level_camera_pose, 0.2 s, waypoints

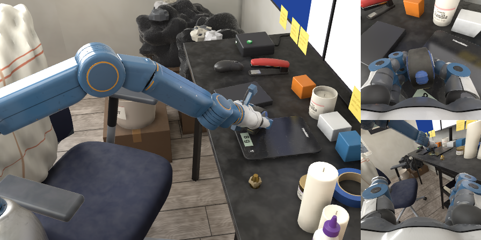R -101 625 378, 31 7 95, 88 36 -31, 115, tips 0 -72 116, 15 70 117, -15 70 117. L 192 694 923, 61 53 58, 69 0 -72, 27, tips 0 24 114, 15 -27 117, -15 -24 117. Camera 759, -3 60 80, 100 4 0
R475656345531507595588536469115t500500500i500500500m500500500 L548674481561553558569500428027t500500500i500500500m500500500

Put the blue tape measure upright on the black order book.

R475656345531507595588535469115 L547668480561553558569500428012t500488494i499513494m500511495
